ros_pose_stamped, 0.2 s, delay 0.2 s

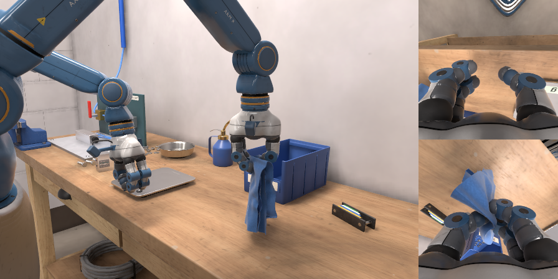R 234 -611 168, -1 -3 -100, 25 97 -3, 0, tips 0 -8 111, 16 9 114, -16 9 114. L 304 -318 95, -15 -15 -98, 69 69 -21, 30, tips 0 27 116, 15 -26 117, -15 -25 117. Camera -481 -541 385, 97 4 -23, 4 -100 0
right_pose: {position: {x: 0.2337, y: -0.6106, z: 0.1677}, orientation: {x: -0.129, y: -0.992, z: 0.014, w: 0.004}}
right_gripper: {position: 0.0000}
right_thumb: {thumb_x: 0.0000, thumb_y: -0.0076, thumb_z: 0.1109}
right_index: {index_x: 0.0162, index_y: 0.0087, index_z: 0.1136}
right_middle: {middle_x: -0.0164, middle_y: 0.0088, middle_z: 0.1138}
left_pose: {position: {x: 0.3044, y: -0.3176, z: 0.0950}, orientation: {x: -0.380, y: -0.919, z: 0.097, w: 0.040}}
left_gripper: {position: 0.0298}
left_thumb: {thumb_x: 0.0000, thumb_y: 0.0270, thumb_z: 0.1161}
left_index: {index_x: 0.0149, index_y: -0.0256, index_z: 0.1170}
left_middle: {middle_x: -0.0149, middle_y: -0.0253, middle_z: 0.1172}

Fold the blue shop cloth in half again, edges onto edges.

right_pose: {position: {x: 0.1954, y: -0.6446, z: 0.1645}, orientation: {x: -0.271, y: -0.962, z: 0.030, w: 0.011}}
right_thumb: {thumb_x: 0.0000, thumb_y: -0.0027, thumb_z: 0.1074}
right_index: {index_x: 0.0150, index_y: 0.0034, index_z: 0.1105}
right_middle: {middle_x: -0.0155, middle_y: 0.0026, middle_z: 0.1098}
left_pose: {position: {x: 0.3045, y: -0.3177, z: 0.0949}, orientation: {x: -0.380, y: -0.919, z: 0.097, w: 0.040}}
left_gripper: {position: 0.0303}
left_thumb: {thumb_x: 0.0000, thumb_y: 0.0275, thumb_z: 0.1160}
left_index: {index_x: 0.0149, index_y: -0.0257, index_z: 0.1170}
left_middle: {middle_x: -0.0149, middle_y: -0.0255, middle_z: 0.1171}
